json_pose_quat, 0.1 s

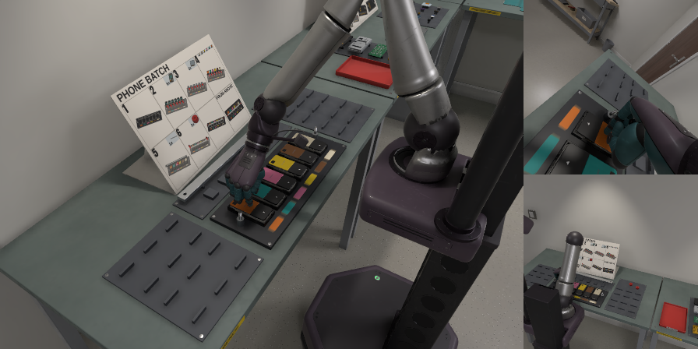R 387 249 34, 1 0 -100, 0 100 0, 0, tips 21 44 80, 17 48 125, 6 44 75, -10 40 66, -22 39 60. Camera 5 819 737, 39 -64 -67, -85 -52 0
{"arm": {"position": [0.387, 0.249, 0.034], "rotation": [0.003, 0.001, 1.000, 0.001], "gripper": 0.000, "thumb": [0.021, 0.044, 0.080], "index": [0.017, 0.048, 0.125], "middle": [0.006, 0.044, 0.075], "ring": [-0.010, 0.040, 0.066], "little": [-0.022, 0.039, 0.060]}}

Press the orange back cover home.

{"arm": {"position": [0.388, 0.235, 0.047], "rotation": [0.004, 0.000, 1.000, 0.000], "index": [0.017, 0.049, 0.125], "ring": [-0.010, 0.040, 0.067]}}
